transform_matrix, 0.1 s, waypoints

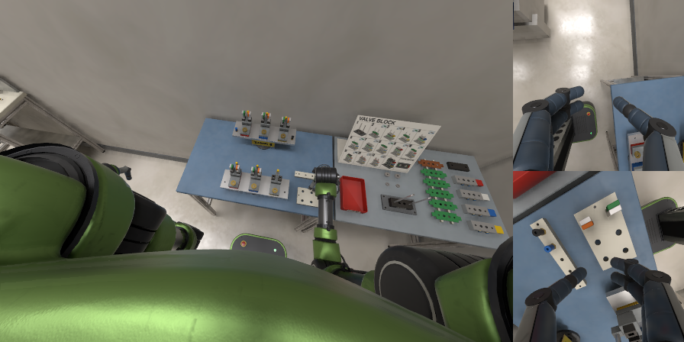R 476 -224 129, -1 1 -100, -94 34 1, 33, tips 0 -26 146, 12 25 147, -12 25 146. L 237 569 337, 11 23 -97, 98 -19 7, 41, tips 0 30 145, 12 -29 146, -12 -29 147. Base. Camera 93 12 962, 43 8 -90, 19 -98 0
right matrix: -0.341 -0.940 -0.006 0.476 -0.940 0.340 0.011 -0.224 -0.008 0.009 -1.000 0.129; gripper: 0.033; thumb: 0.000 -0.026 0.146; index: 0.012 0.025 0.147; middle: -0.012 0.025 0.146
left matrix: 0.172 0.978 0.114 0.237 0.953 -0.195 0.233 0.569 0.250 0.069 -0.966 0.337; gripper: 0.041; thumb: 0.000 0.030 0.145; index: 0.012 -0.029 0.146; middle: -0.012 -0.029 0.147
base: 0.000 0.000 0.000

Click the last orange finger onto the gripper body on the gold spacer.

right matrix: -0.336 -0.942 0.001 0.474 -0.942 0.336 0.003 -0.286 -0.004 0.000 -1.000 0.070; gripper: 0.034; index: 0.012 0.026 0.147
left matrix: 0.178 0.977 0.119 0.237 0.952 -0.202 0.228 0.570 0.247 0.073 -0.966 0.337; index: 0.012 -0.028 0.146
